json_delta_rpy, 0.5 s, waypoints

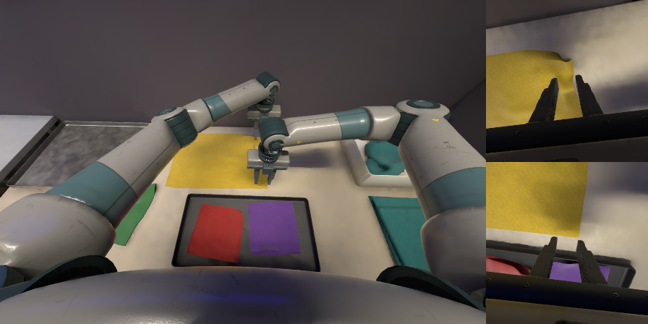R 451 -64 68, 0 2 -100, -1 -100 -2, 38. L 685 -64 60, 0 0 -100, -1 -100 0, 34. Base. Camera 128 1 664, 56 2 -83, 3 -100 0

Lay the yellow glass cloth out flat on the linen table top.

{"right": {"position": {"x": 0.0, "y": -0.1, "z": 0.0}}, "left": {"position": {"x": 36.1, "y": -3.2, "z": -23.9}, "rotation": {"roll": 0.0, "pitch": 0.4, "yaw": -14.2}, "grip": 0.07}}
